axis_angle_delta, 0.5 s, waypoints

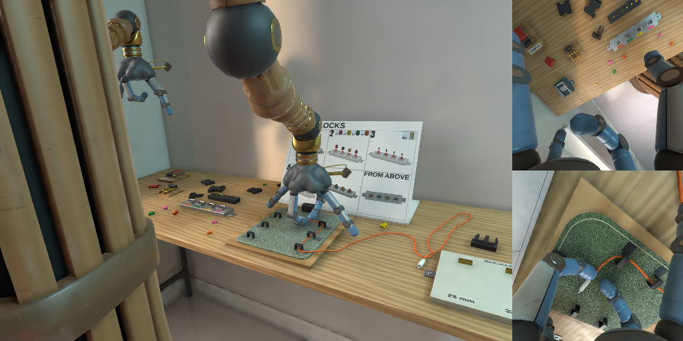R 509 -238 14, 1 3 -100, -91 41 0, 13, tips 0 -16 163, 146 0 158, 0 16 163, -146 0 158. L 578 341 344, 0 0 -100, 0 -100 0, 195, tips 0 110 179, 144 0 159, 0 -110 179, 26 0 114. Base. Camera -325 -431 419, 89 36 -27, 36 -93 -8

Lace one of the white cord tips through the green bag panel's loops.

right position: -0.3 0.1 -0.1; rotation: -0.01 0.05 1.00 1.2; gripper: 1.4; thumb: 0.0 0.0 0.0; index: 0.0 0.0 0.0; middle: 0.0 0.1 0.1; ring: 0.0 0.0 0.1
left position: 0.0 -0.1 0.0; thumb: 0.0 0.0 0.0; index: 0.2 0.0 -0.1; ring: 0.0 0.0 0.0
base: 0.0 0.0 0.0
